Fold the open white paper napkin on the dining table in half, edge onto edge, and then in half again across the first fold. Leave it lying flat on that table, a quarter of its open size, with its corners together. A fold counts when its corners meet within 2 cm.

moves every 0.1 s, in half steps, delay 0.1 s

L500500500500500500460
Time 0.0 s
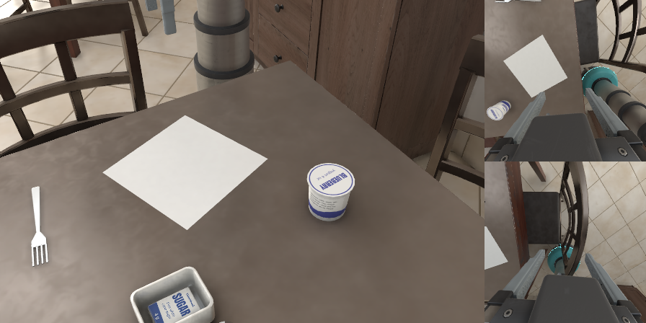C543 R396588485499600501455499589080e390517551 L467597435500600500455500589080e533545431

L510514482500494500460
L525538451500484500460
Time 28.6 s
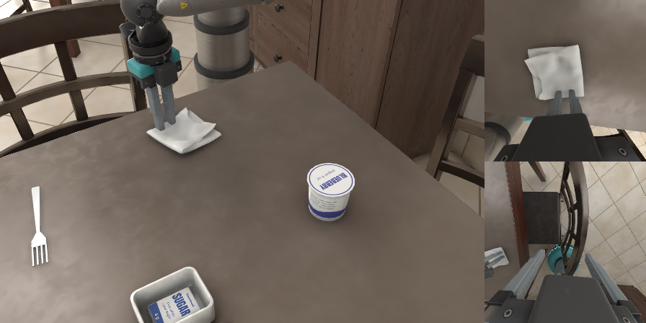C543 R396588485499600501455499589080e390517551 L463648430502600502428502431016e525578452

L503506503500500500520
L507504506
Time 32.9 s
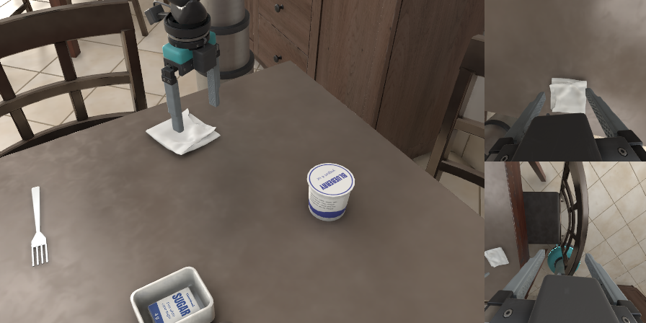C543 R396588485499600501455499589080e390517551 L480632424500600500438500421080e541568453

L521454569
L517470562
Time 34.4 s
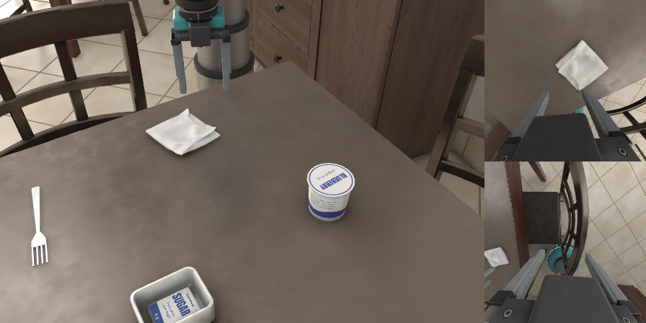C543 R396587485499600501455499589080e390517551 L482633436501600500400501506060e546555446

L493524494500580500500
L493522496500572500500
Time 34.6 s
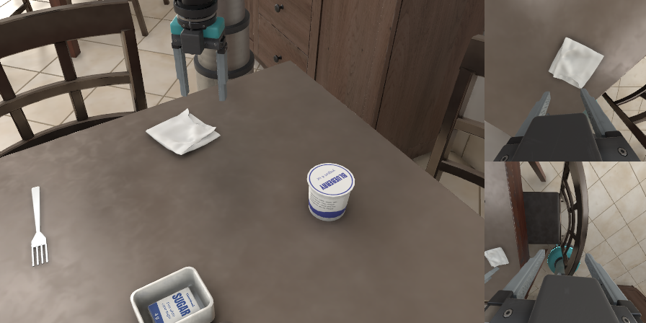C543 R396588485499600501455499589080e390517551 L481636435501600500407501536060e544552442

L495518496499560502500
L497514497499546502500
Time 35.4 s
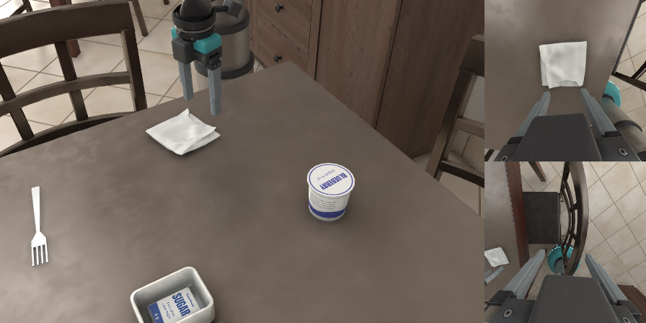C543 R396588485499600501455499589080e390517551 L480641434500600500425500566060e541551439

L499540498
L500530500
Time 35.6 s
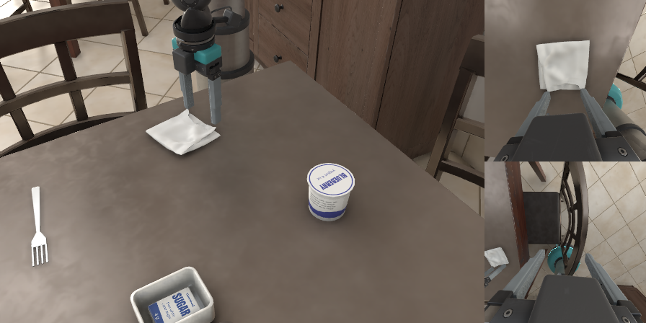C543 R396588485499600501455499589080e390517551 L480645434500600500425500566060e540554440

L500522500
L500514500500500500504
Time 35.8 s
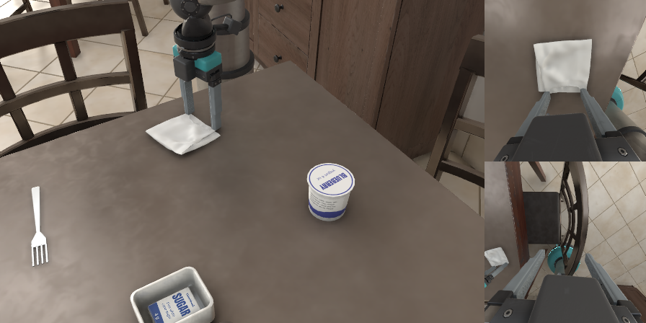C543 R396588485499600501455499589080e390517551 L480648434500600500425500566060e540556441

L501506498
L500506500500500500507
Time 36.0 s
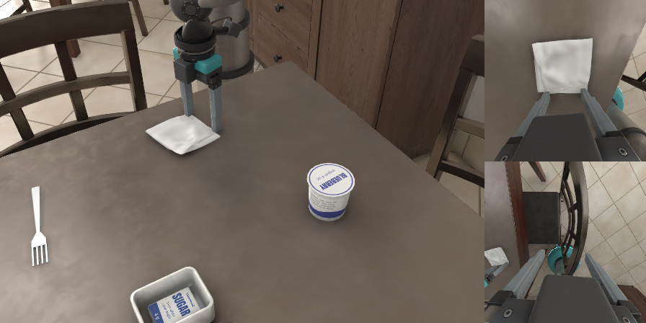C543 R396587485499600500455499589080e390517551 L480648434500600500425500566064e539557441

L502506501
hold
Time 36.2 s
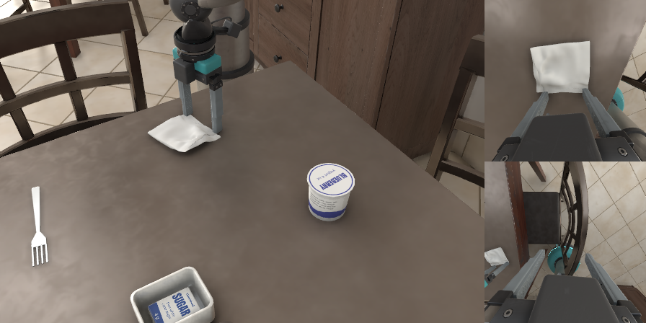C543 R396588485499600500455499589080e390517551 L480648434500600500425500566068e539557441

hold
L502504501
L502490501
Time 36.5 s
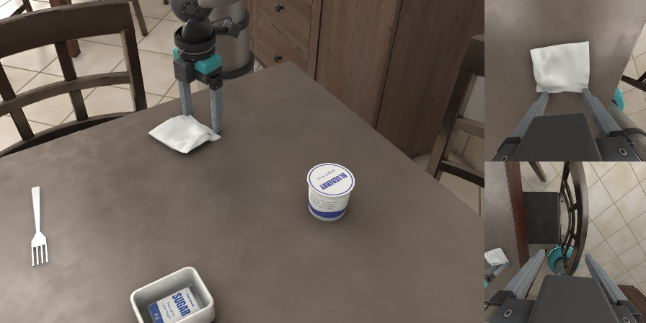C543 R396588485499600500455499589080e390517551 L480648434500600500425500566068e540557441

L502474501
L497454497
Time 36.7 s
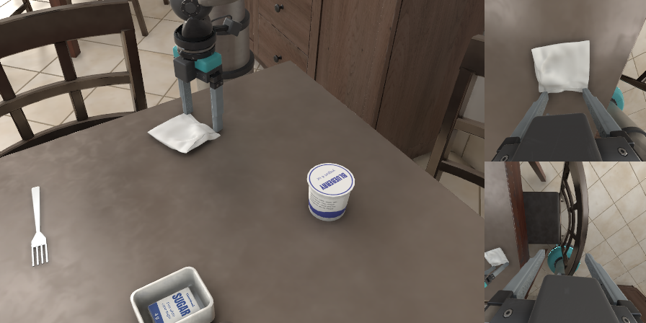C543 R396588485499600501455499589080e390517551 L480646434500600500425500566068e540554440

L493444494500500500512
L492450491
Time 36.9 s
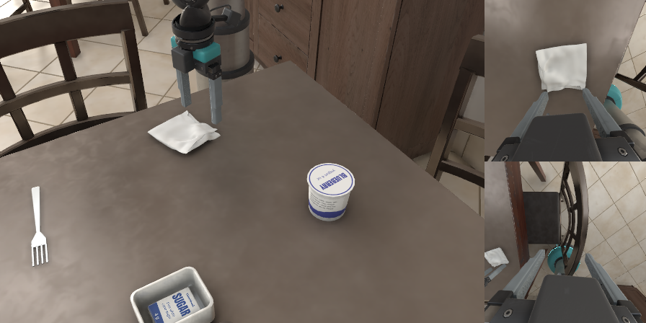C543 R396588485499600501455499589080e390517551 L480639433500600499425500566069e540550438

L492464491
L493480494
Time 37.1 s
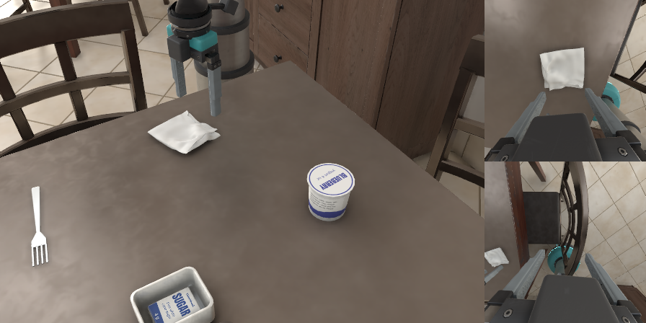C543 R396588485499600501455499589080e390517551 L479635432500600500425500566080e540548436

hold
hold
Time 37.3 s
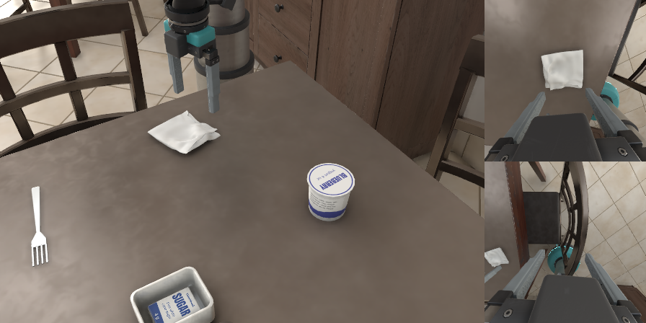C543 R396588485499600501455499589080e390517551 L478634432500600500425500566080e540547436

hold
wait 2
L480482477
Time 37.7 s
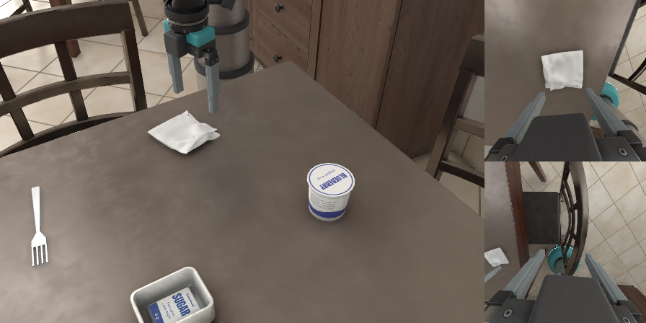C543 R396588485499600501455499589080e390517551 L478634432500600500425500566080e540547436

L460466452
L451464441
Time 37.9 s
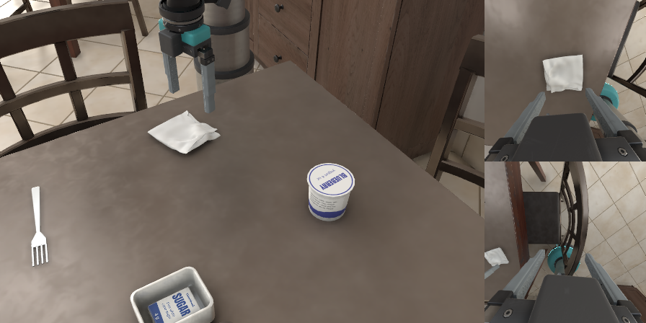C543 R396587485499600501455499589080e390517551 L474631427500600500425500566080e537546433

L453472446
L472484469
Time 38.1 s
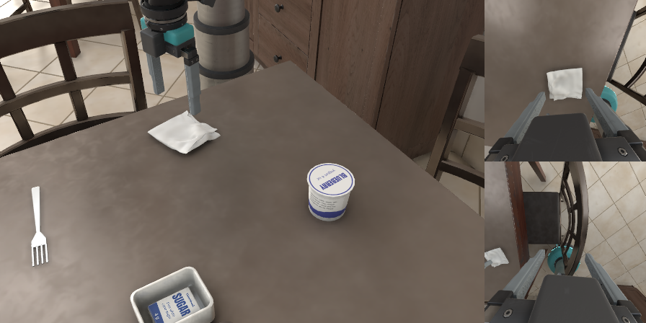C543 R396588485499600501455499589080e390517551 L469627421500600500425500566080e532547431

L490496491
L500500500
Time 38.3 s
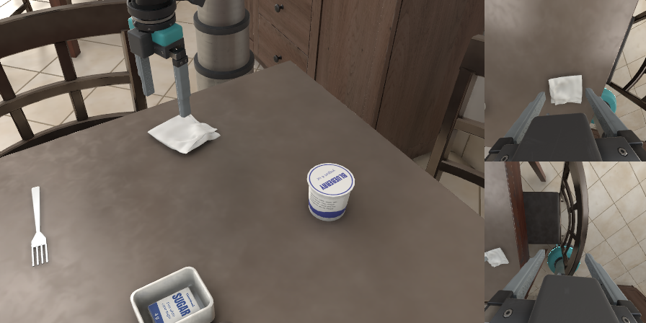C543 R396588485499600501455499589080e390517551 L467627419500600500425500566080e531548431

hold
hold
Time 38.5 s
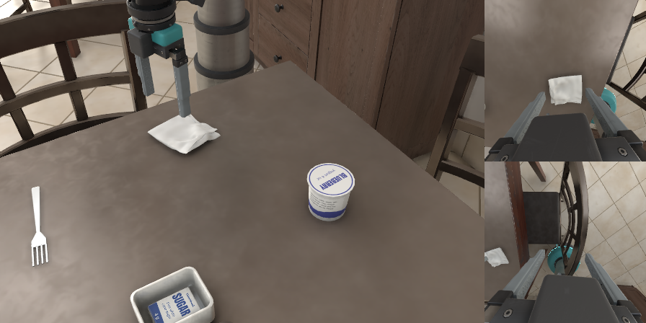C543 R396588485499600501455499589080e390517551 L468627419500600500425500566080e531548431

hold
hold
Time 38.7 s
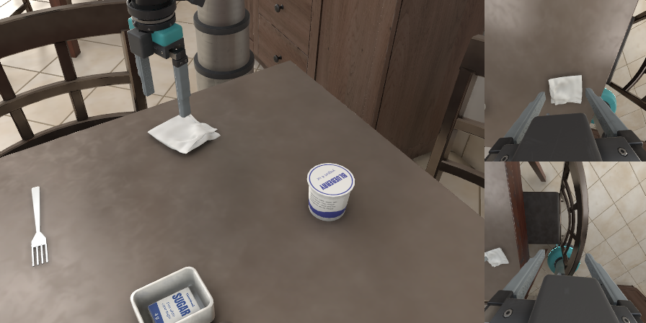C543 R396588485499600501455499589080e390517551 L468627419500600500425500566080e531548431

hold
hold
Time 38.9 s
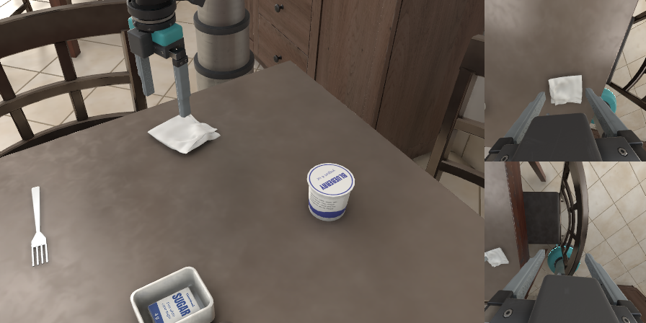C543 R396588485499600501455499589080e390517551 L468627419500600500425500566080e531548431

hold
L500500500
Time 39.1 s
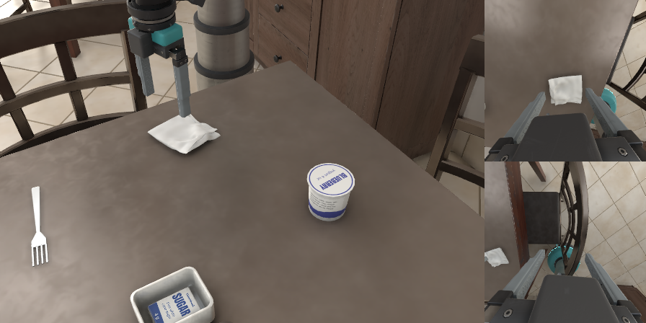C543 R396588485499600501455499589080e390517551 L468627419500600500425500566080e531548431

hold
